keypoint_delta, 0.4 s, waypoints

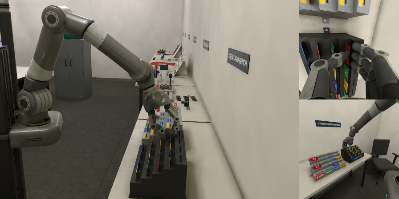R 95 416 1073, 45 89 -4, 89 -45 -7, 12, tips 0 -19 176, 30 16 178, 0 17 178, -30 16 178. Base. Camera 567, 1 26 97, 100 -2 0

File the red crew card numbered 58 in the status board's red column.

R500502500511495499489506501t500506500i500496500m500494500r500495500 B500500500
